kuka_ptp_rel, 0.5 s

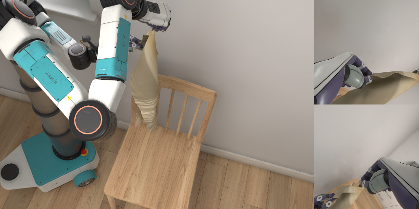R joints 36 75 -18 139 62 -88 68, 407 -279 1339, 9 14 -99, 97 -24 6, 0, tips 16 41 122, 23 49 119, 7 48 123, -8 29 64, -17 31 57. L joints 11 1 -74 97 102 64 3, 383 -208 1182, 65 -74 16, -76 -64 13, 0, tips 16 -40 123, 23 -52 120, 8 -50 124, -8 -28 64, -17 -31 56. Torso joints 665. Camera 42 -901 2142, 26 41 -88, 88 -48 3

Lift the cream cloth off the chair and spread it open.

R: PTP_REL {A1 -13.83, A2 12.83, A3 1.14, A4 -4.69, A5 -5.31, A6 24.41, A7 -7.32}
L: PTP_REL {A1 -1.01, A2 -0.31, A3 1.73, A4 3.96, A5 8.98, A6 -2.90, A7 -3.49}
